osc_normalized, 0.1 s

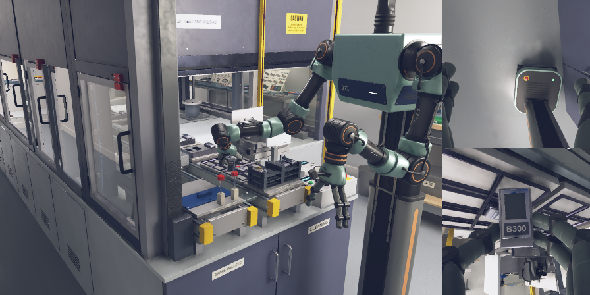R 385 -500 227, -46 -50 -73, 73 -69 1, 30, tips 0 -24 145, 12 24 146, -12 24 147. L 428 230 310, 13 1 -99, 2 -100 0, 126, tips 0 75 145, 12 -74 147, -12 -74 147. Base. Camera 1089 1023 798, -38 -88 -29, -92 39 0

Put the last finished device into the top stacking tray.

[0.003, 0.012, -0.006, 0.086, -0.079, 0.011, 0.75, 0.000, 0.000, 0.000, 0.000, 0.000, 0.000, 0.000, 0.000, 0.000, 0.000, 0.000, 0.000, 0.000, 0.000, 0.000, -1.00, 0.000, 0.000, 0.000, 0.000, 0.000, 0.000, 0.000, 0.000, 0.000, 0.000, 0.000, 0.000]
